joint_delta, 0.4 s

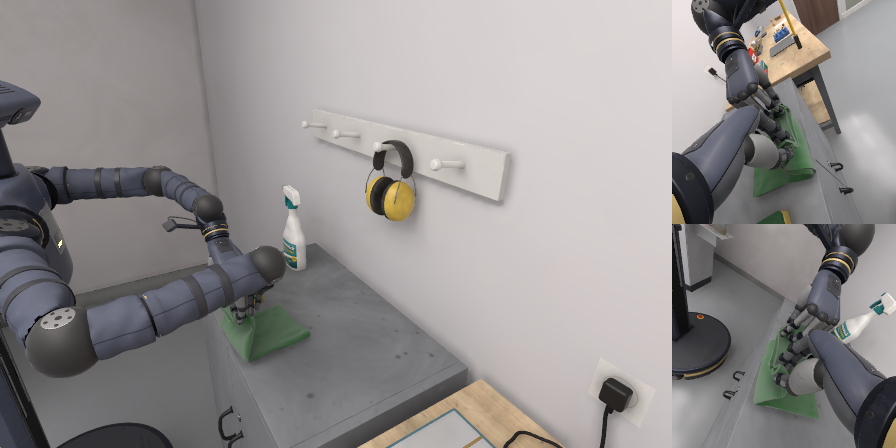R joints 69 74 -66 86 127 -88 -73, 454 -372 117, -11 11 -99, 7 99 10, 6, tips 15 36 124, 21 57 126, 4 56 126, -13 49 121, -28 51 110. L joints 88 -9 -90 72 95 -47 -1, 446 -277 118, -10 -13 -99, -16 98 -11, 4, tips 14 -38 125, 22 -56 127, 5 -57 125, -13 -49 122, -28 -50 110. Torso joints 713. Camera 278 -1098 645, 47 79 -39, 86 -51 0

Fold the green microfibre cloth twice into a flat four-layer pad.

R513368488318458428473494t501513496i499491497m500495498r500500500l500500500 L427481544361557479360496t502486495i499513496m500502499r500500500l500500500
